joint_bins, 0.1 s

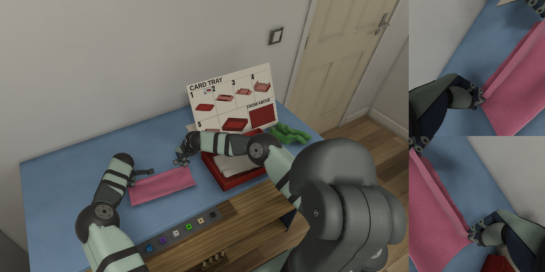R joints 105 -4 35 52 33 -19 -23, 665 -60 47, -15 -2 -99, 98 12 -15, 0, tips 12 36 105, 19 41 105, 2 42 105, -11 38 102. L joints 100 15 56 55 46 -7 -47, 666 152 46, -15 1 -99, -98 10 15, 0, tips 13 -39 104, 21 -43 106, 3 -41 106, -11 -38 102. Torso joints 768. Base. Camera 8 190 911, 63 -33 -71, -46 -89 0

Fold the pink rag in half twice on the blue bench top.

126 125 126 120 129 123 128 0 128 128 128 128 128 128 128 128 128 128 128 128 126 120 125 112 130 117 124 0 128 128 128 128 128 128 128 128 128 128 128 128 128 128 128 128
